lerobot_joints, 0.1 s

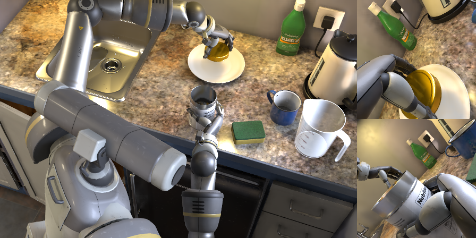R joints 58 6 -51 108 -164 30 -78, 605 213 74, -3 100 0, 100 3 1, 75, tips 13 -4 104, 18 86 105, 4 79 106, -10 80 103, -24 89 85. L joints -18 124 38 89 97 -44 29, 744 369 107, 0 0 -100, -100 0 0, 79, tips 12 8 104, 17 -82 105, 3 -84 106, -11 -81 102, -23 -79 90. Torso joints 145. Camera 137 -519 1137, 28 54 -80, 90 -44 2
{"right_j1.pos": 57.5, "right_j2.pos": 6.0, "right_j3.pos": -51.2, "right_j4.pos": 108.0, "right_j5.pos": -164.4, "right_j6.pos": 29.7, "right_j7.pos": -77.8, "right_grip.pos": 92, "right_thumb_x.pos": 12.8, "right_thumb_y.pos": -4.5, "right_thumb_z.pos": 104.3, "right_index_x.pos": 18.0, "right_index_y.pos": 86.1, "right_index_z.pos": 105.2, "right_middle_x.pos": 4.2, "right_middle_y.pos": 79.2, "right_middle_z.pos": 105.8, "right_ring_x.pos": -9.9, "right_ring_y.pos": 80.2, "right_ring_z.pos": 102.7, "right_little_x.pos": -23.7, "right_little_y.pos": 89.0, "right_little_z.pos": 84.8, "left_j1.pos": -17.6, "left_j2.pos": 124.3, "left_j3.pos": 37.7, "left_j4.pos": 89.2, "left_j5.pos": 96.6, "left_j6.pos": -43.7, "left_j7.pos": 29.0, "left_grip.pos": 98, "left_thumb_x.pos": 12.1, "left_thumb_y.pos": 8.2, "left_thumb_z.pos": 103.9, "left_index_x.pos": 16.9, "left_index_y.pos": -82.4, "left_index_z.pos": 105.4, "left_middle_x.pos": 3.3, "left_middle_y.pos": -84.1, "left_middle_z.pos": 105.6, "left_ring_x.pos": -11.2, "left_ring_y.pos": -81.0, "left_ring_z.pos": 102.3, "left_little_x.pos": -23.3, "left_little_y.pos": -79.2, "left_little_z.pos": 90.2, "t1.pos": 144.9}

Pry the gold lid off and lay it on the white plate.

{"right_j1.pos": 57.5, "right_j2.pos": 6.1, "right_j3.pos": -51.3, "right_j4.pos": 107.9, "right_j5.pos": -164.3, "right_j6.pos": 29.6, "right_j7.pos": -77.9, "right_grip.pos": 74, "right_thumb_x.pos": 10.0, "right_thumb_y.pos": 34.8, "right_thumb_z.pos": 102.3, "right_index_x.pos": 16.7, "right_index_y.pos": 69.0, "right_index_z.pos": 108.2, "right_middle_x.pos": 4.1, "right_middle_y.pos": 67.4, "right_middle_z.pos": 104.0, "right_ring_x.pos": -9.8, "right_ring_y.pos": 75.1, "right_ring_z.pos": 102.9, "right_little_x.pos": -23.7, "right_little_y.pos": 89.0, "right_little_z.pos": 84.8, "left_j1.pos": -20.7, "left_j2.pos": 124.5, "left_j3.pos": 37.9, "left_j4.pos": 86.6, "left_j5.pos": 97.1, "left_j6.pos": -41.4, "left_j7.pos": 27.1, "left_grip.pos": 80, "left_thumb_x.pos": 12.7, "left_thumb_y.pos": -32.7, "left_thumb_z.pos": 104.9, "left_index_x.pos": 15.8, "left_index_y.pos": -62.2, "left_index_z.pos": 106.5, "left_middle_x.pos": 3.6, "left_middle_y.pos": -71.1, "left_middle_z.pos": 105.5, "left_ring_x.pos": -10.0, "left_ring_y.pos": -73.9, "left_ring_z.pos": 103.0, "left_little_x.pos": -23.4, "left_little_y.pos": -79.1, "left_little_z.pos": 90.3, "t1.pos": 144.6}
